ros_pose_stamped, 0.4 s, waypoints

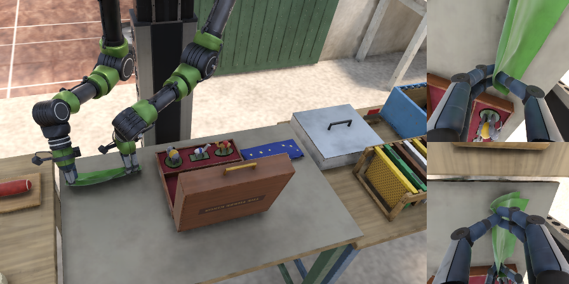R 399 -419 76, -7 0 -100, -99 -10 7, 0, tips 0 -4 141, 12 7 144, -12 6 144. L 391 -241 63, 13 0 -99, -97 -22 -13, 0, tips 0 4 142, 12 -7 145, -12 -7 144. Base. Camera 1184 -293 985, -65 28 -71, 32 94 9
right_pose: {position: {x: 0.3991, y: -0.4191, z: 0.0755}, orientation: {x: 0.741, y: -0.670, z: -0.027, w: 0.023}}
right_gripper: {position: 0.0000}
right_thumb: {thumb_x: 0.0000, thumb_y: -0.0039, thumb_z: 0.1410}
right_index: {index_x: 0.0115, index_y: 0.0067, index_z: 0.1442}
right_middle: {middle_x: -0.0115, middle_y: 0.0058, middle_z: 0.1435}
left_pose: {position: {x: 0.3912, y: -0.2408, z: 0.0631}, orientation: {x: -0.781, y: 0.621, z: -0.051, w: 0.042}}
left_gripper: {position: 0.0000}
left_thumb: {thumb_x: 0.0000, thumb_y: 0.0045, thumb_z: 0.1418}
left_index: {index_x: 0.0115, index_y: -0.0072, index_z: 0.1449}
left_middle: {middle_x: -0.0115, middle_y: -0.0068, middle_z: 0.1444}
base: {forward: 0.0000, left: 0.0000, turn_left: 0.000}

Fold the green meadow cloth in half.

right_pose: {position: {x: 0.4244, y: -0.4200, z: 0.0494}, orientation: {x: 0.740, y: -0.669, z: -0.052, w: 0.047}}
right_thumb: {thumb_x: 0.0000, thumb_y: 0.0091, thumb_z: 0.1340}
right_index: {index_x: 0.0115, index_y: -0.0044, index_z: 0.1390}
right_middle: {middle_x: -0.0115, middle_y: -0.0044, middle_z: 0.1387}
left_pose: {position: {x: 0.4153, y: -0.2414, z: 0.0418}, orientation: {x: -0.781, y: 0.622, z: -0.046, w: 0.035}}
left_thumb: {thumb_x: 0.0000, thumb_y: -0.0096, thumb_z: 0.1345}
left_index: {index_x: 0.0115, index_y: 0.0067, index_z: 0.1387}
left_middle: {middle_x: -0.0115, middle_y: 0.0060, middle_z: 0.1384}
base: {forward: 0.0001, left: 0.0000, turn_left: 0.000}
